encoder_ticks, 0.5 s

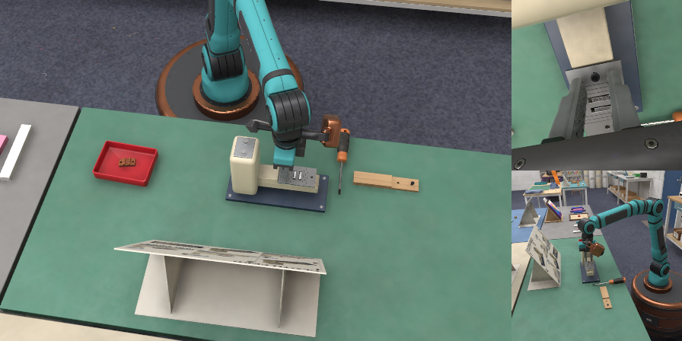R joints -24 12 85 0 83 -65, 723 292 103, 0 -1 -100, -100 1 0, 22. Camera 1518 351 1295, -54 -9 -83, -14 99 -2
1776,2188,3011,2044,2994,1305,22

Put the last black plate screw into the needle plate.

1733,2208,2971,2044,3013,1348,22
